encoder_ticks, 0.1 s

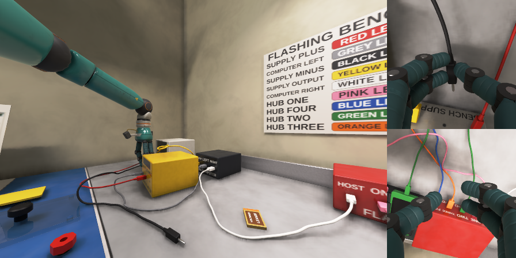R joints 119 75 -68 111 111 -100 -36, 447 -194 214, 0 0 -100, -21 98 0, 21, tips 0 -19 146, 12 19 147, -12 19 147. L joints 121 95 -118 77 -66 71 87, 488 546 46, -2 -2 -100, 3 100 -2, 4, tips 0 11 145, 12 -10 146, -12 -10 146. Torso joints 406. Base. Head 36 0. Camera 172 53 186, 81 59 0, 59 -81 0
3402,2896,1276,3310,3307,912,1636,21,0,-19,146,12,19,147,-12,19,147,3420,3127,701,2927,1302,2856,3039,4,0,11,145,12,-10,146,-12,-10,146,406,0,0,2048,2458,2048

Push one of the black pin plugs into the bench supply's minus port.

3398,2896,1274,3310,3305,915,1634,21,0,-19,146,12,18,147,-12,18,147,3417,3098,690,2884,1328,2862,2920,0,0,-7,136,12,4,140,-12,4,140,407,0,0,2048,2457,2048
